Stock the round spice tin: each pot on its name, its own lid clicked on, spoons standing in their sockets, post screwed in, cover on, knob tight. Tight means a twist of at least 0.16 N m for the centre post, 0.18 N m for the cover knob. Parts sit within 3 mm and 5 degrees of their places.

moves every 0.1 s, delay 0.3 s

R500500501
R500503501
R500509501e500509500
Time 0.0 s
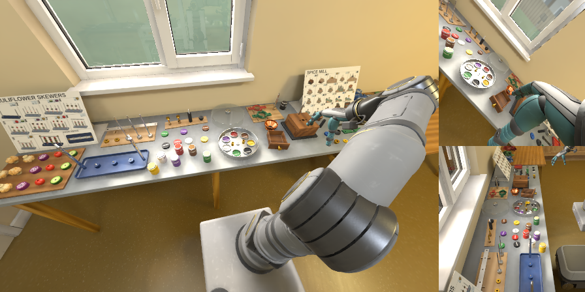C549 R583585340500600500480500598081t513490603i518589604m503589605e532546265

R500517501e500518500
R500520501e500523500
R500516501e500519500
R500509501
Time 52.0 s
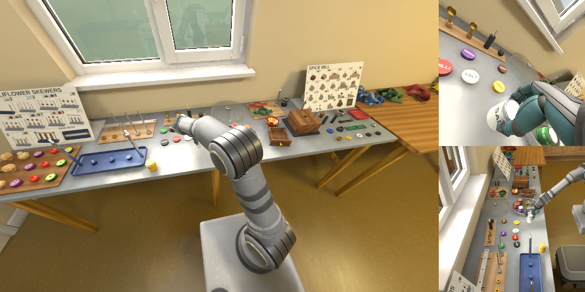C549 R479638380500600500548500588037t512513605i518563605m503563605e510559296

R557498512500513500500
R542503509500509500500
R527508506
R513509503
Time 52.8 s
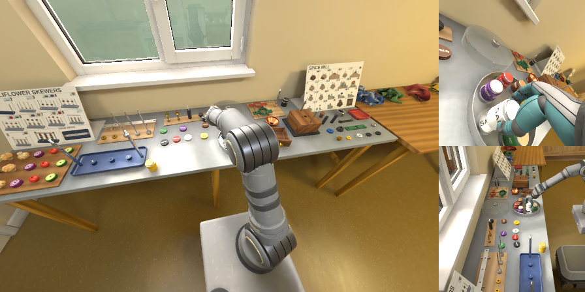C549 R511639387500600500569500573037t512513605i518563605m503563605e516559298

hold
hold
hold
R500506499
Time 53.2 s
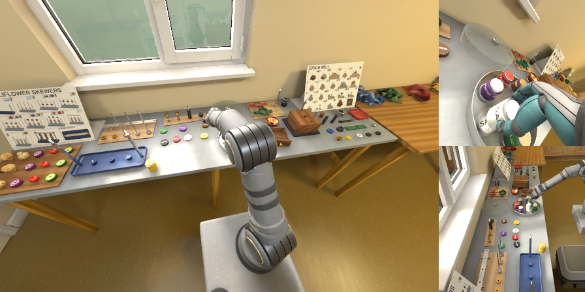C549 R511640387500600500569500573037t513514604i518563605m503563605e515559298

R499512499
R499516499
R499517500t500521495
R500515500
R500513500
R501508500
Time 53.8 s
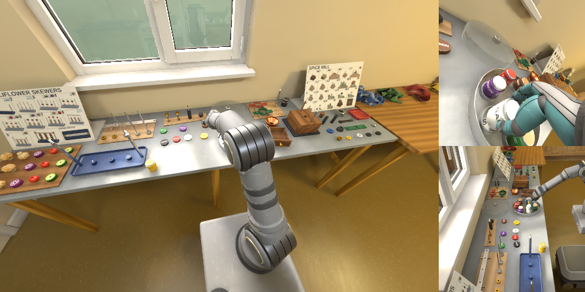C549 R510644387500600500569500573037t513514604i518563605m503563605e514560300

R501504500
hold
hold
hold
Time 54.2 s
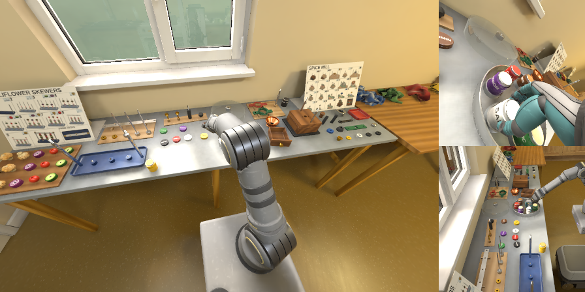C549 R510648387500600500569500573037t512514604i518563605m503563605e513561301

Rt501511498i500493499m501496499
Rt500499500i500499500m500499500
R500500500500501501500i500501500m500501500
Rt500499500i500502500m500502500
Rt500499500i500502500m500503500
R501498500t500498500i500503500m500503500
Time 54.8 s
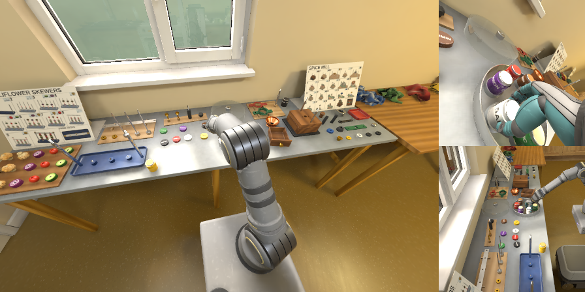C549 R510649387500600500569500572040t512511604i518564605m503564605e513561301

R501490500t500493500i500508500m500508500
R500479500500499500500t500494500
R495464499500497500500t500496500i500505500m500505500
R489457496500494500500
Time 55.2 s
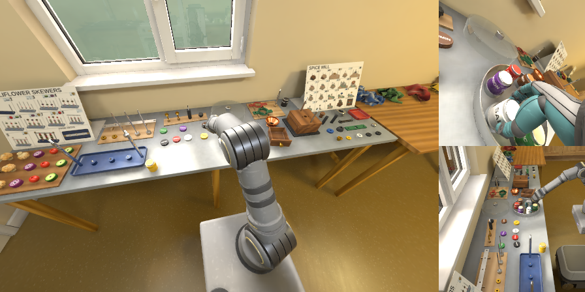C549 R510648387500600500569500572046t512509604i518568605m503568605e513561301

R475463490500492500500
R461476484500490500500
R443489478499487500500
R431497473499485500500
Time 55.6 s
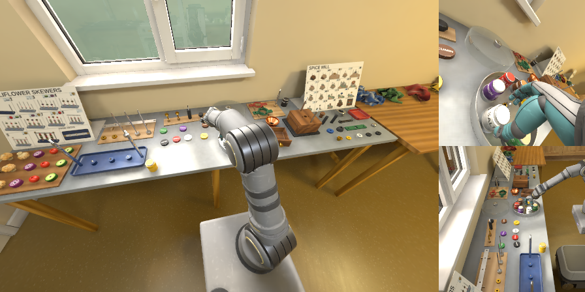C549 R505634385500600500564500577055t512505604i518573605m503573605e516557295

R424501470500482500500
R421502469500480500500
R420502468500479500500
R420502468500479500500e483507500
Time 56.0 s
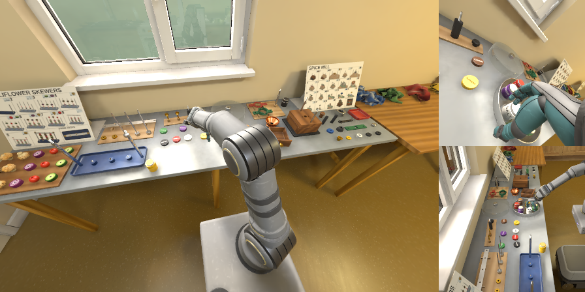C549 R485633377500600500552500586055t512505604i518573605m503573605e513556291

R420502468500479500500
R420503468500479501500
R420503468499480501500
R421502468500481501500
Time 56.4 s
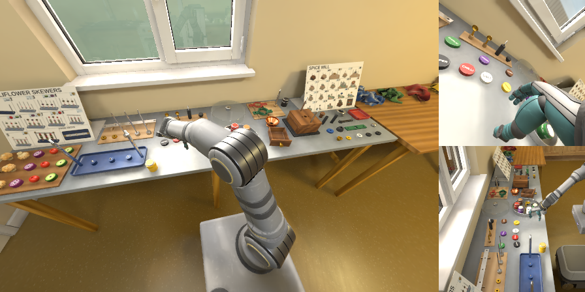C549 R458634366501600500529500596055t512505604i518573605m503573605e507558291

R425503470500483500500
R433504473500486500500
R450508480500490501500
R469512488500494501500
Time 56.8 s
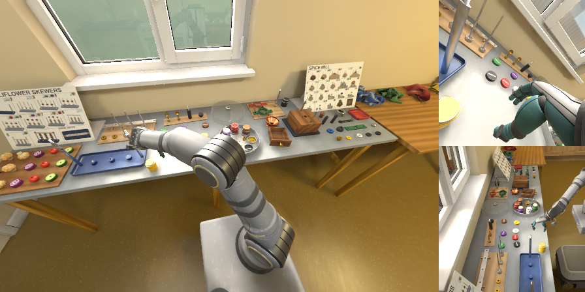C549 R430635355501600500507500600055t512505604i518573605m503573605e497565292

R485513494
R494511498
R499506499
R501503500
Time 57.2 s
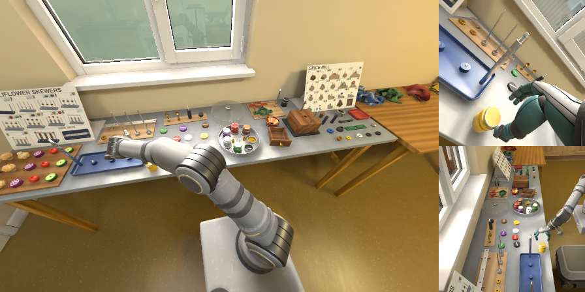C549 R417638350501600500498500600055t512505604i518573605m503573605e489571292

hold
R501500501
hold
hold
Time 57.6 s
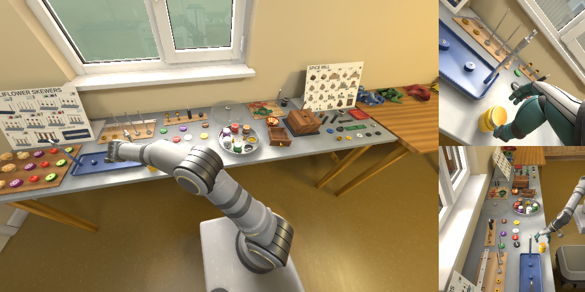C549 R416640350500600500497500600055t512505604i518573605m503573605e489572292

hold
R501506500
R501514500
R501521500
R501523500
R501519500
R501513500
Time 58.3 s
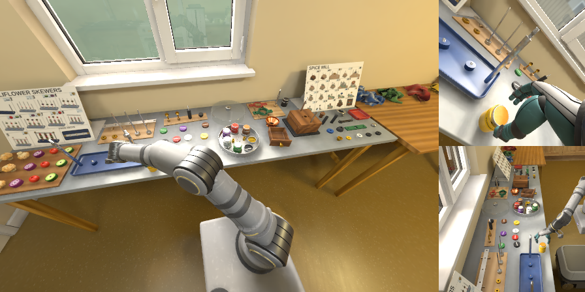C549 R416643350500600500498500600055t512505604i518573605m503573605e488573292

R501507500
hold
hold
hold
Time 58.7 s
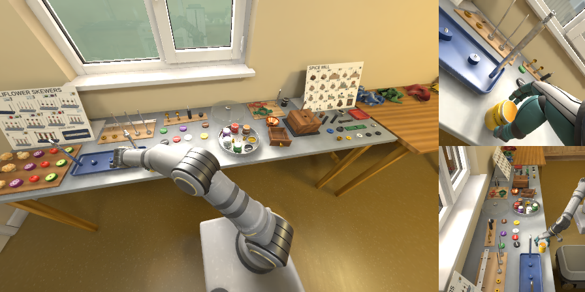C549 R416649350500600500497500600055t512505604i518573605m503573605e487574293

hold
Rt500506500i500495500m500495500
hold
Ri500495500m500495500
Rt500505500i500495500m500495500
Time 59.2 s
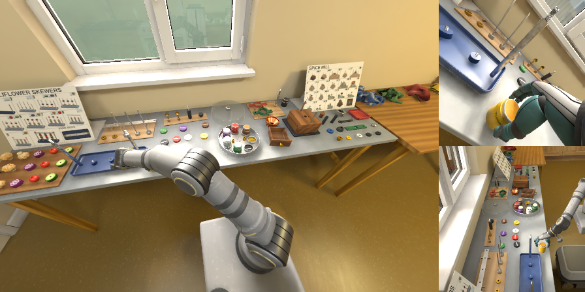C549 R416650350500600500497500600054t512506604i518572605m503572605e487575293

Rt500504500i500495500m500495500
Rt500504500i500495500m500495500
Rt500499500i499500500m500495500
Ri500501500m500497500
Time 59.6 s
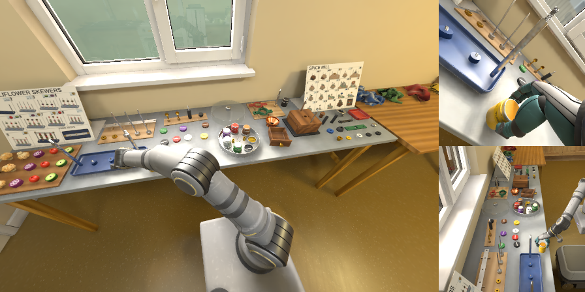C549 R416650350500600500497500600041t512512604i518566605m503566605e487575293

Rt501508499i500495499m500498499
Rt501517498i500490499m500497499
Rt501513498i500493499m500498499
Rt501514498i500492499m500496499
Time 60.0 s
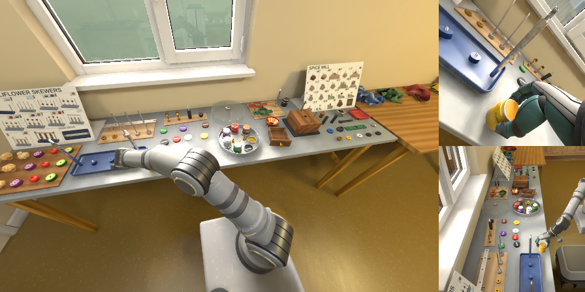C549 R416650350500600500497500600040t512511604i518565605m503563606e487575293

Ri499491499
hold
R501498501t501514498m501495499
R502490501i500490498
R506481502
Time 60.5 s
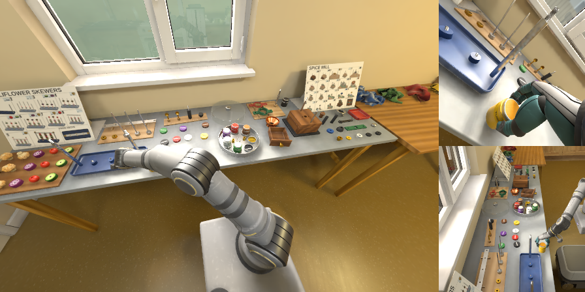C549 R416650350500600500497500600038t513514604i518564605m503563605e487575293

R520471507500503500500
R538467514500506500500
R556469521500510500500t501517497i499489498
R569475525500512500500t501520496i499488498m500494498
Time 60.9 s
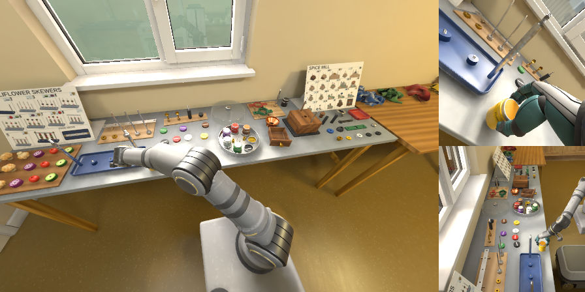C549 R419645350500600500498500600037t513513605i518564605m504563605e489572292

R577483527500515500500
R581488528500517500500
R582491529499518500500i500487497
R582492529499518499500
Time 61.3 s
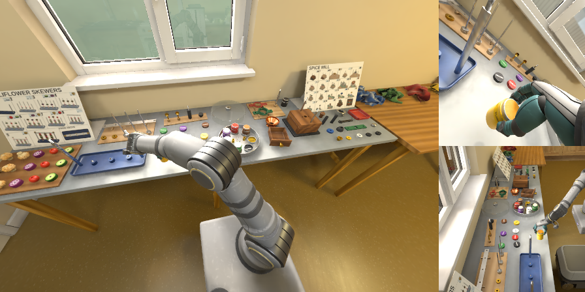C549 R439636358500600500511500599037t512514605i518564605m503563605e501562290

R581493529499519499500
R581493529500520499500
R581493529500520500500
R581493529500520500500
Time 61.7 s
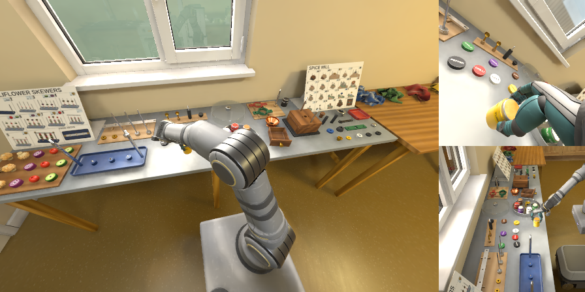C549 R467633368500600500532500595037t512514605i518563605m503563605e511556289

R581493528500519500500
R581493529500519499500
R581493529500518499500
R581494529500518500500
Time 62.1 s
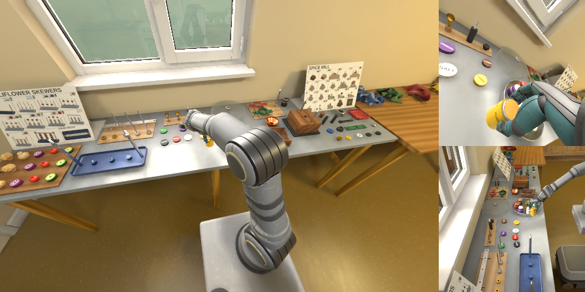C549 R494631377499600500553500585037t512514605i519563605m503563605e517554289

R581496529500517500500
R580499528500516500500t503520496
R575507526500514499500
R567515523501511499500
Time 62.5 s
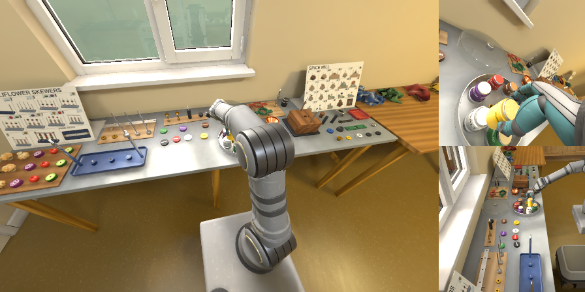C549 R522629387499600500570501572037t512514605i519563605m503563605e521556294

R547522516501508499500
R528526510
R512522504
R504515502
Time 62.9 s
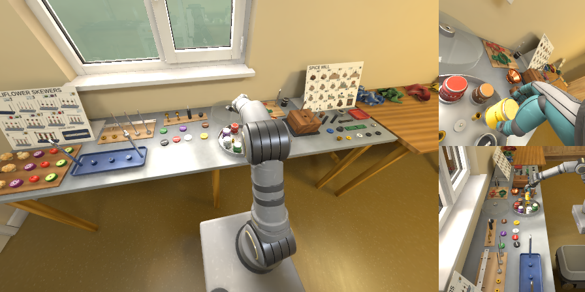C549 R544633395500600500579500561037t513514605i519563605m503563605e524560303

R502508500
hold
R500501500
hold
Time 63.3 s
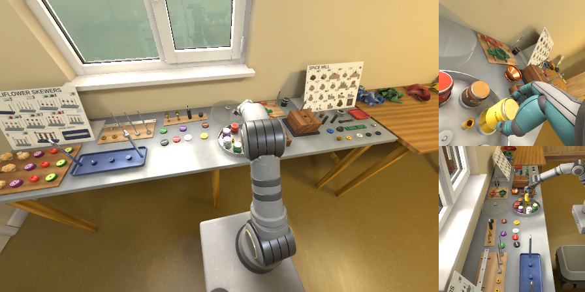C549 R547640396500600500580500560037t513514605i519563605m503562605e524562306

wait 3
R500500500
hold
hold
R500505499
R500511499
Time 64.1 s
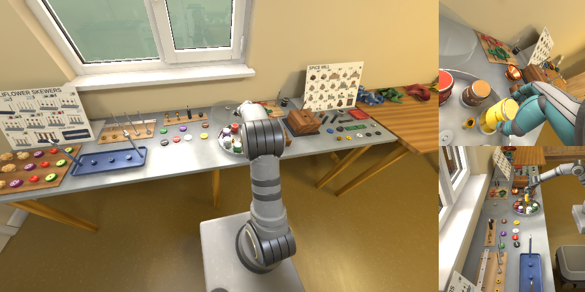C549 R547640396500600500580500560037t513514605i519563605m503562605e523562306

R500516499
R500517500
R500516500
R500514500
hold
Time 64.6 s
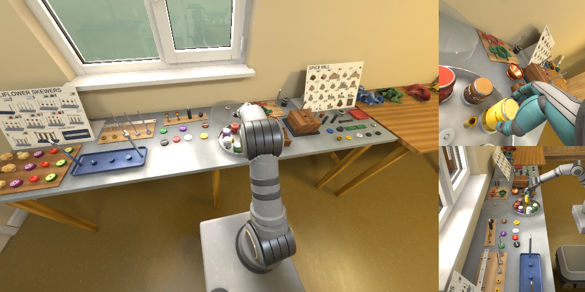C549 R547644396500600500580500560037t513514605i519563605m503562605e523563307

hold
R500501500
hold
hold
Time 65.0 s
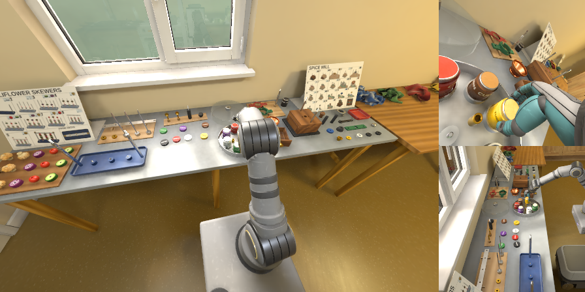C549 R547648396500600500580500560037t513514605i519563605m503562605e522565309

hold
Rt501515497i499490498m500496499
R500500500500501501500t500505500i500497500m500499500
Rt500499500i500501500m500501500
Rt500499500i500501500m500501500
Rt500498500i500502500m500502500
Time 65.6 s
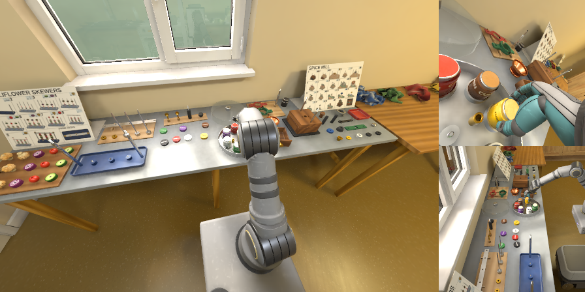C549 R547648396500600500580500560037t513513605i518564605m503563605e522565309

R500499500t500498500i500502500m500502500
R500492500t500494500i500505500m500506500
R501484500t500494500i500507500m500508500
R501472500500499500500
R501464500t500498500i499503500
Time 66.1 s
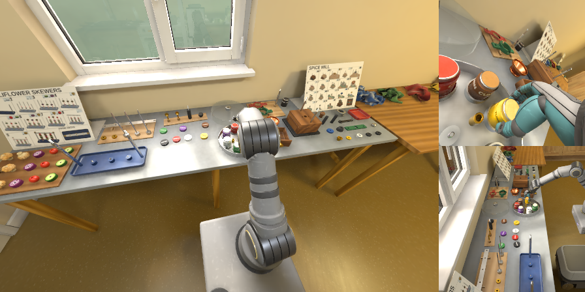C549 R547648396500600500581500559043t513511605i519567605m503566605e522564309

R500465500
R500472500
R500484500
hold
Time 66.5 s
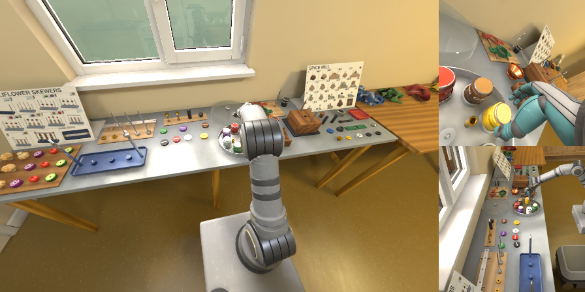C549 R547639396500600500580500560055t512506605i518573605m503573605e524561305

hold
hold
hold
B501498500
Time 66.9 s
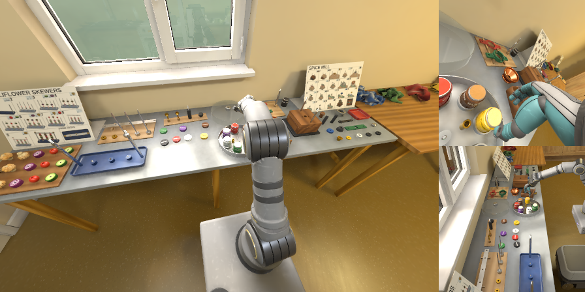C549 R547633396500600500580500560055t512505605i518573605m503573605e524560304

B504492500
B508483500
B513474500
B517466500
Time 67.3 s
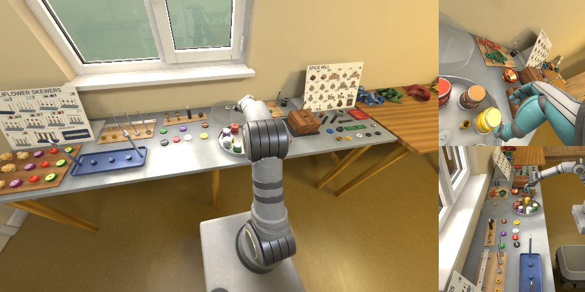C549 R548633396500600500580500560055t512505605i518573605m503573605e525560305

B521458500
B524452500
B527447500
R501500501 B528443500
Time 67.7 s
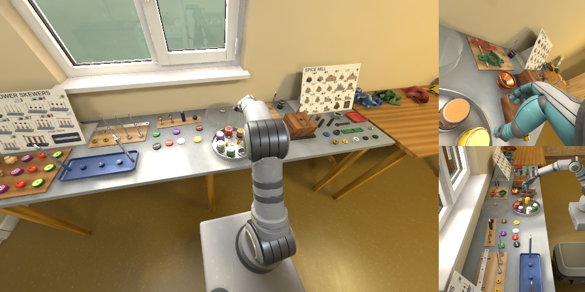C548 R554629405500600500580500560055t512505605i518573605m503573605e529556311

B529440500
B530438500
B531438500
B530440500
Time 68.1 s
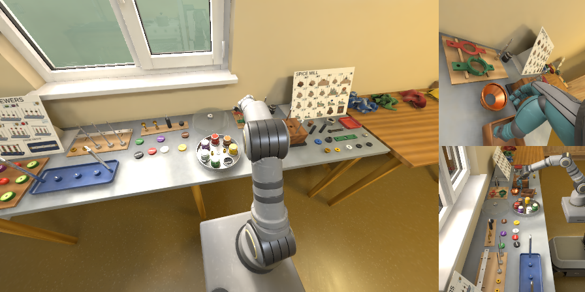C550 R555630399500600500580500561055t512505605i518573605m503573605e533557307

B528444500
B526448500
B523453500
B520460500
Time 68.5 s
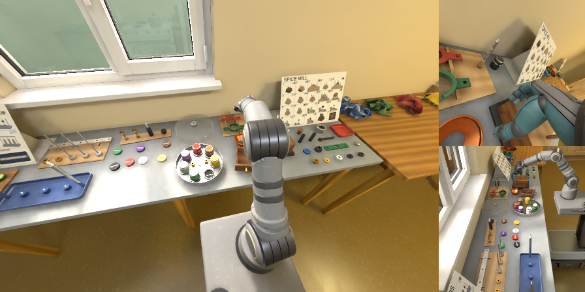C549 R553632399499600500579500561055t512505605i518573605m503573605e531559307

B517467500
B513475500
B508484500
hold
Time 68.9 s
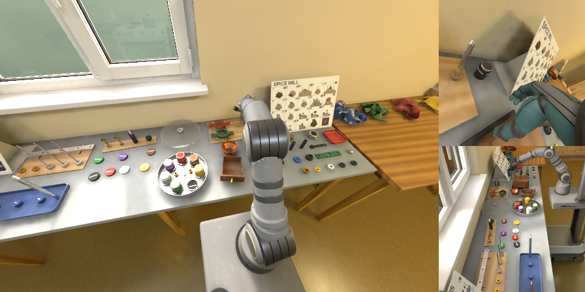C549 R547630398499600500580500560055t512505605i518573605m503573605e525557305

hold
hold
hold
hold
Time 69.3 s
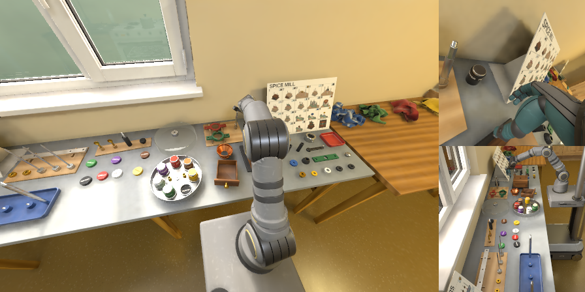C550 R545635394500600500580500560055t512505605i518573605m503573605e522562302

R499500510500495500500
R498501521500488500500
R498502534500477500500
R497503543500468500500
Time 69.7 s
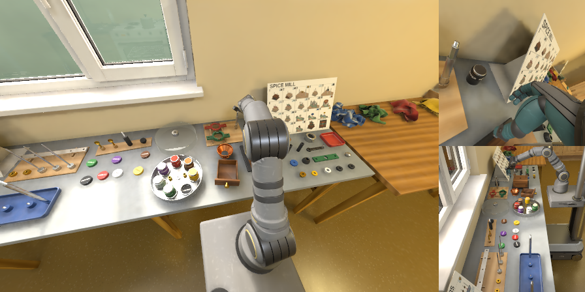C550 R545635395500600500579500561055t512505605i518573605m503573605e523562303

R496503547500462500500
R496503548500460500500
R496504548501460500500
R497505548501462501500
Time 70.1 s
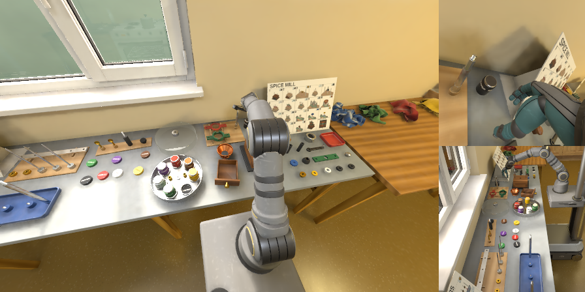C550 R544636408500600499556501583055t512505605i518573605m503573605e528567310

R499508539502470501500
R500511528502479501500
R500511515
R500510507
